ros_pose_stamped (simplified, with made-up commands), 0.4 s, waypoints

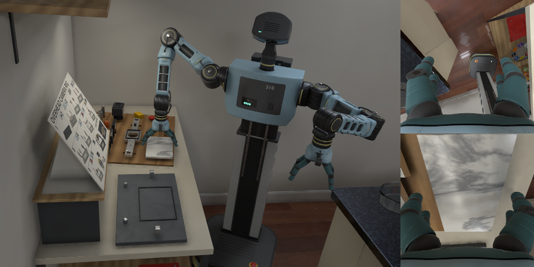R 140 -446 48, 0 0 -100, -38 92 0, 112, tips 19 -81 122, 19 80 122, -19 81 121, -19 -80 122. L 517 265 284, 0 0 -100, 0 -100 0, 112, tips 19 66 131, 19 -66 131, -19 -66 131, -19 66 131. Base. Camera 1672 181 978, -86 -24 -46, -31 95 9
right_pose: {position: {x: 0.1402, y: -0.4462, z: 0.0482}, orientation: {x: -0.194, y: 0.981, z: 0.001, w: 0.002}}
right_gripper: {position: 0.1117}
right_thumb: {thumb_x: 0.0186, thumb_y: -0.0814, thumb_z: 0.1217}
right_index: {index_x: 0.0186, index_y: 0.0799, index_z: 0.1223}
right_middle: {middle_x: -0.0186, middle_y: 0.0815, middle_z: 0.1214}
right_ring: {ring_x: -0.0186, ring_y: -0.0800, ring_z: 0.1223}
left_pose: {position: {x: 0.5168, y: 0.2653, z: 0.2842}, orientation: {x: 1.000, y: 0.000, z: -0.001, w: 0.000}}
left_gripper: {position: 0.1117}
left_thumb: {thumb_x: 0.0186, thumb_y: 0.0661, thumb_z: 0.1310}
left_index: {index_x: 0.0186, index_y: -0.0661, index_z: 0.1310}
left_middle: {middle_x: -0.0186, middle_y: -0.0661, middle_z: 0.1310}
left_ring: {ring_x: -0.0186, ring_y: 0.0661, ring_z: 0.1310}
base: {forward: 0.0000, left: 0.0000, turn_left: 0.000}

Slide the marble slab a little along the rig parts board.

right_pose: {position: {x: 0.1395, y: -0.4464, z: 0.0230}, orientation: {x: -0.194, y: 0.981, z: 0.001, w: 0.001}}
right_thumb: {thumb_x: 0.0186, thumb_y: -0.0797, thumb_z: 0.1230}
right_index: {index_x: 0.0186, index_y: 0.0791, index_z: 0.1228}
right_middle: {middle_x: -0.0186, middle_y: 0.0794, middle_z: 0.1219}
right_ring: {ring_x: -0.0186, ring_y: -0.0792, ring_z: 0.1229}
left_pose: {position: {x: 0.5170, y: 0.2650, z: 0.2842}, orientation: {x: 1.000, y: 0.000, z: -0.001, w: 0.000}}
